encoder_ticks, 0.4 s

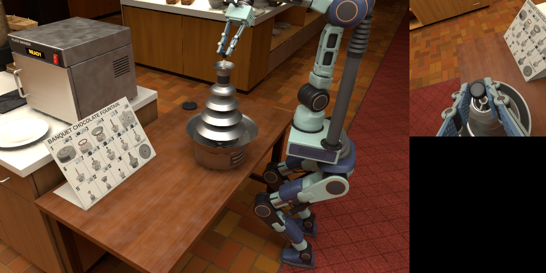R joints -38 -11 -25 91 35 79 -65, 388 225 505, 17 67 -72, 97 -24 0, 26. Torso joints 187. Base. Camera 57 1439 923, 27 -80 -54, -95 -33 1
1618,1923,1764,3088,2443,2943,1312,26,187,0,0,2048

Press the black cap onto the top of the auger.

1618,1920,1765,3094,2442,2940,1310,13,187,0,0,2048
